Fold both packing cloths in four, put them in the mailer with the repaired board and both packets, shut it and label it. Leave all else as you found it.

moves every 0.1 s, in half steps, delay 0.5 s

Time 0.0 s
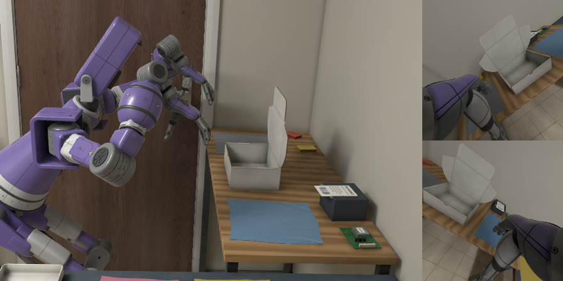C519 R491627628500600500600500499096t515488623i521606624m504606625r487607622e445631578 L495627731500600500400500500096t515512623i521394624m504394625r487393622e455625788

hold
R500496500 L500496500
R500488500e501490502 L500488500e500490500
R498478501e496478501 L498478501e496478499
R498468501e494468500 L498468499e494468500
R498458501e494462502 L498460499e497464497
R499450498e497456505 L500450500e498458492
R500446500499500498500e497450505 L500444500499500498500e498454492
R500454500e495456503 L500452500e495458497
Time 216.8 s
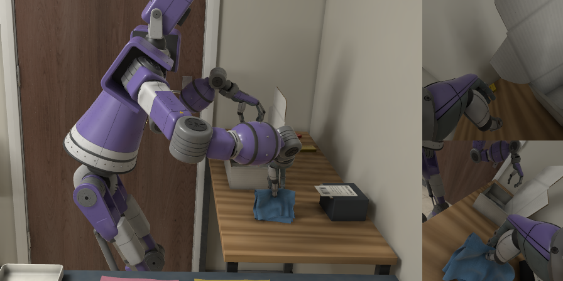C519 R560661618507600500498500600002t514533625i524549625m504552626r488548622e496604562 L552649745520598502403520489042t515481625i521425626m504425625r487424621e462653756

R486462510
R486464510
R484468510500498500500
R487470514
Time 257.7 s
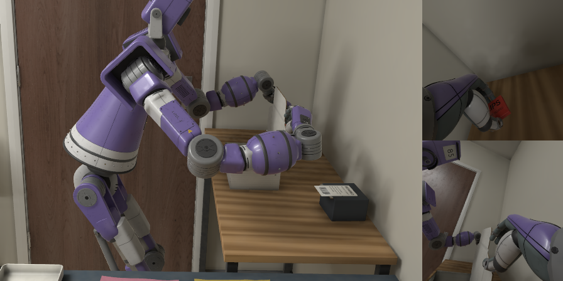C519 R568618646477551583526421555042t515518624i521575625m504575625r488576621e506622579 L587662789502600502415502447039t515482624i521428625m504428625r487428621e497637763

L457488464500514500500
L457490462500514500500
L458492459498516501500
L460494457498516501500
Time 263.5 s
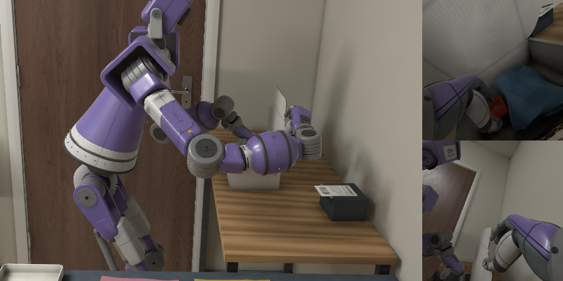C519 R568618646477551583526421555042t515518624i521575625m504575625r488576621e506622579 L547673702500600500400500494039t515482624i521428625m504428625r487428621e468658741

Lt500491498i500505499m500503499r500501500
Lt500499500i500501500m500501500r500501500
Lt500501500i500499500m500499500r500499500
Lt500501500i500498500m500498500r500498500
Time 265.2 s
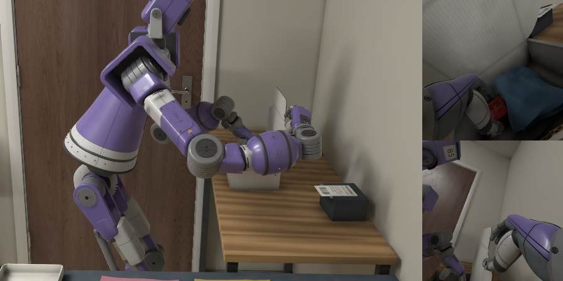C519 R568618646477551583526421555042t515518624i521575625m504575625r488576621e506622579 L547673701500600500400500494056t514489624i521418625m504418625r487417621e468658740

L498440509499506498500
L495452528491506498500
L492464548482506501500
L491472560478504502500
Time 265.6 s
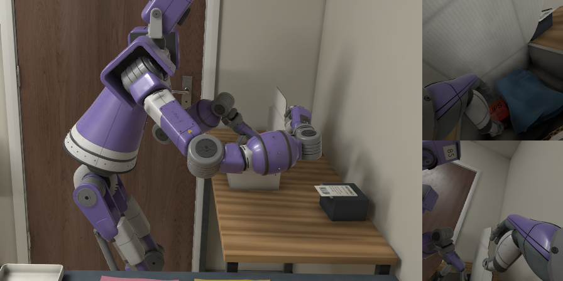C519 R568618646477551583526421555042t515518624i521575625m504575625r488576621e506622579 L547668701500600500400500494056t514489624i521418625m504418625r487417621e471658739

L494476564478504502500
L496482563476504502500
L498484563471504501500
L496486563468502502500
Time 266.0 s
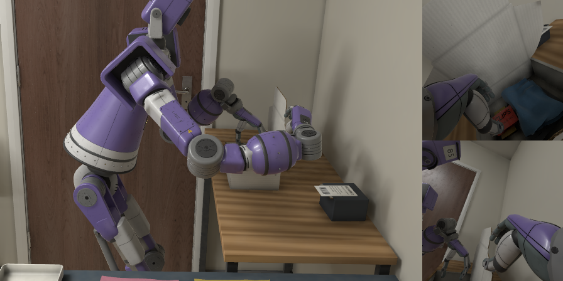C519 R568618646477551583526421555042t515518624i521575625m504575625r488576621e506622579 L547655703502600497400502498056t514489624i521418625m504418625r487417621e477656739

L495488561465502501500e473492532
L496490557465502501500e472488543
L500490554467504500500e481490532
L501488551465504501500
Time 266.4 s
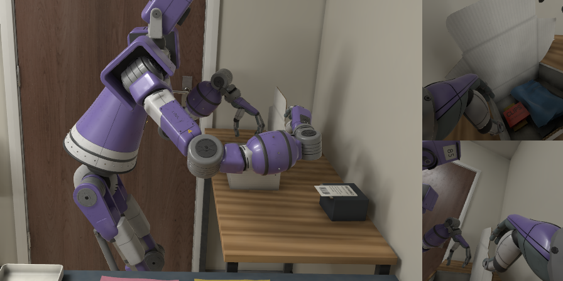C519 R568618646477551583526421555042t515518624i521575625m504575625r488576621e506622579 L545650716500598480400500501056t514489624i521418625m504418625r487417621e472656746

L500488548465502501500
L500490539465502501500
L502492532467502500500
L507490527468502502500
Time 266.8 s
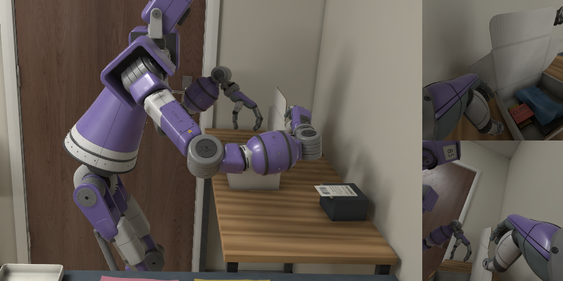C519 R568618646477551583526421555042t515518624i521575625m504575625r488576621e506622579 L545647727499590457400500503056t514489624i521418625m504418625r487417621e467654752

L511488526466502503500
L518488522466502503500
L522488521468502502500e521492509
L525490518468502502500e517488518
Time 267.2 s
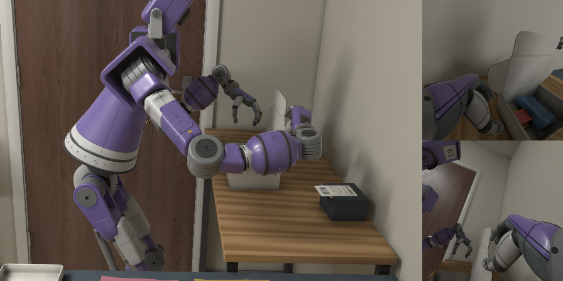C519 R568618646477551583526421555042t515518624i521575625m504575625r488576621e506622579 L545644737497576435400501506056t514489624i521418625m504418625r487417621e466653755

L529492515468502502500e521490511
L532492510466502503500
L533492506466502503500
L536492497466502503500
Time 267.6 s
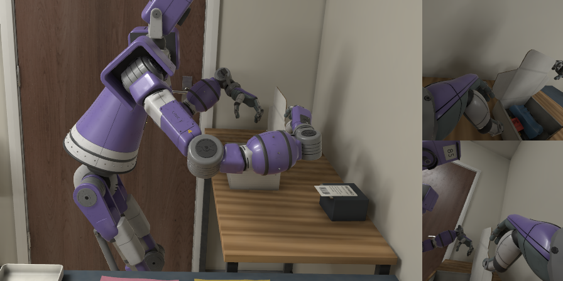C519 R568618646477551583526421555042t515518624i521575625m504575625r488576621e506622579 L547640742494557418400501507056t514489624i521418625m504418625r487417621e470653755

L539492490468502504500
L539492484470502504500
L537492482474502503500
L529496486480502501500
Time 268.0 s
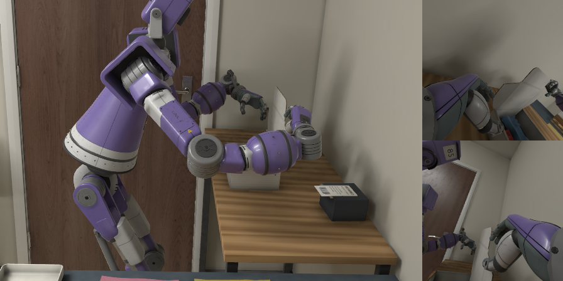C519 R568617646477551583526421555042t515518624i521575625m504575625r488576621e506622579 L553637744492535407400501509056t514489624i521418625m504418625r487417621e475651757

L519498493488500501500
L509498496494500502500
L503500497498500501500
hold
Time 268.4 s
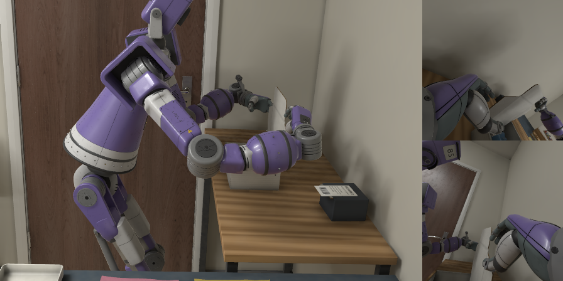C519 R568618646477551583526421555042t515518624i521575625m504575625r488576621e506622579 L561634743489511401401500511056t514489624i521418625m504418625r487417621e483650754

hold
R502502501501500504500
R504502501503502510500
R509502502503502518500
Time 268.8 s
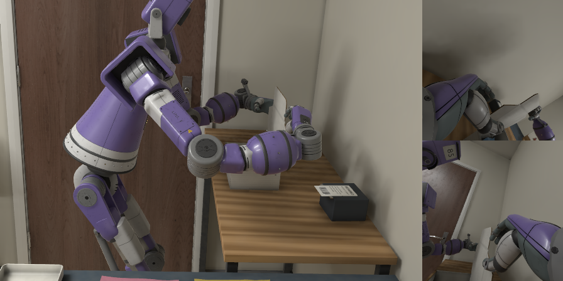C519 R568618646477551583526421555042t515518624i521575625m504575625r488576621e506622579 L565633741488501401401501512056t514489624i521418625m504418625r487417621e487649751

R511502503504504524500e502514514
R510500506505504526500e500516516
R508502508505504526500e498510509
R507502513504504524500e497508505
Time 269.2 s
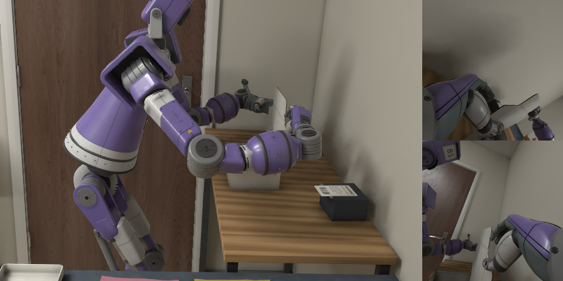C519 R569618646476550583527421555042t515518624i521575625m504575625r488576621e506622580 L565633740488500401401501512056t514489624i521418625m504418625r487417621e487649751

R503504518504504522500e496516507
R500502525505504517500e493522514
R499502529504504514500e496518516
R499504529503502512500
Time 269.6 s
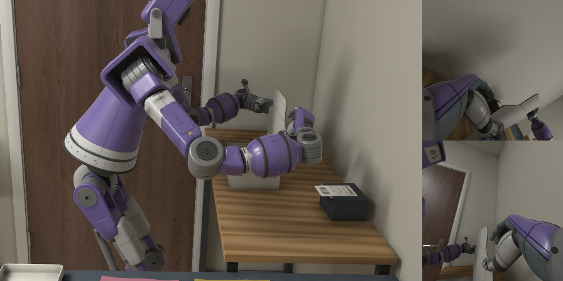C519 R570618647471544585540425552042t515518624i521575625m504575625r488576621e506624582 L565633740488500401401501512056t514489624i521418625m504418625r487417621e487649751

R497504530503502512500
R499502529502502508500
R501500529502502506500
R502500531
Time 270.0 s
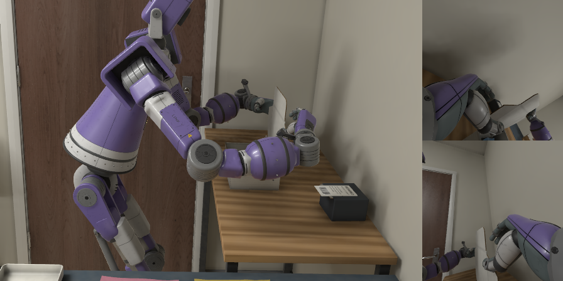C519 R571618651467536587553431549042t515518624i521575625m504575625r488576621e506627584 L565633740488500401401501512056t514489624i521418625m504418625r487417621e487649751

R499502529
R499500529
R497500530
R497502528
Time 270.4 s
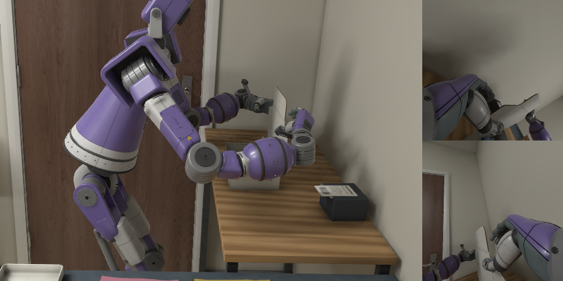C519 R571618657466531589560434546042t515518624i521575625m504575625r488576621e505630586 L565633740488500401401501512056t514489624i521418625m504418625r487417621e487649751

R498502523
R499500519
R499498513
R502500506
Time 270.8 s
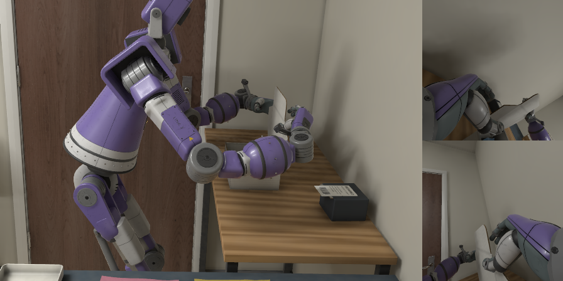C519 R571618664466531589561435546042t515518624i521575625m504575625r488576621e506631589 L565633740488500401401501512056t514489624i521418625m504418625r487417621e487649751

hold
R500500500
hold
hold
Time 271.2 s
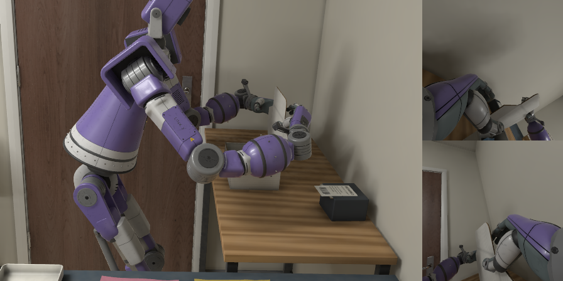C519 R570618669466531589561435546042t515518624i521575625m504575625r488576621e507632591 L565633740488500401401501512056t514489624i521418625m504418625r487417621e487649751

R499500498500500494500
R499498498501500487500
R498494499501500479500
R495492497501500473500e499500498
R493494498502500468500e500502500
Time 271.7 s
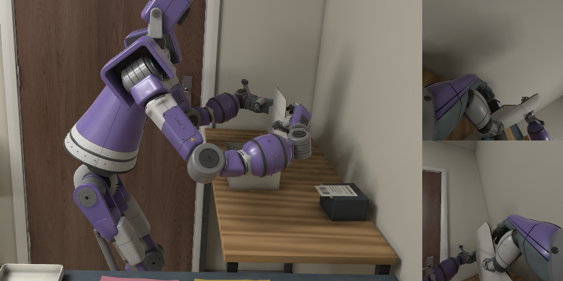C519 R570618670466531589561435546042t515518624i521575625m504575625r488576621e507632592 L565633740488500401401501512056t514489624i521418625m504418625r487417621e487649751

R493496498502500467500e499504504
R492496500502500467500e498506507
R492496500502500468500e500506506
R492494500502500468500e500506506
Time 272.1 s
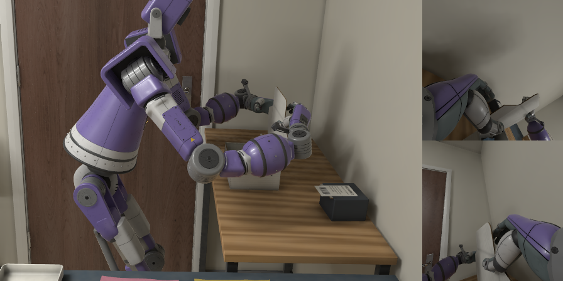C519 R570618669469533589555430546042t515518624i521575625m504575625r488576621e507633592 L565633740488500401401501512056t514489624i521418625m504418625r487417621e487649751

R490494501504500468500e500504506
R489496499503498466500t498501500
R489498499502498467500
R489498499502500468500t497501500
